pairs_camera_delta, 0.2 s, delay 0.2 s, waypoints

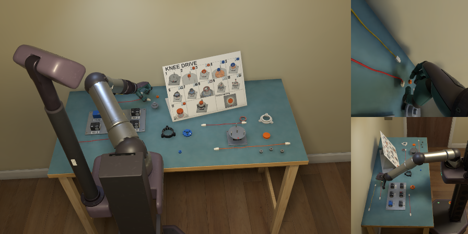R -153 -113 2063, 56 62 55, 24 -76 60, 12, tips 17 28 106, 17 66 107, 6 44 74, -10 40 66, -22 39 59. Base. Camera 1429, -7 -69 -72

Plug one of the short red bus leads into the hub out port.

position x=+2 y=+8 z=+9 rotation rx=-0.5 ry=+0.5 rz=-0.4 grip=+1 thumb thumb_x=+0 thumb_y=-1 thumb_z=+0 index index_x=-1 index_y=+1 index_z=+0 middle middle_x=+0 middle_y=+0 middle_z=-1 ring ring_x=+0 ring_y=+0 ring_z=+0 little little_x=+1 little_y=-1 little_z=+0 | base forward=+0 left=+1 turn_left=-0.1
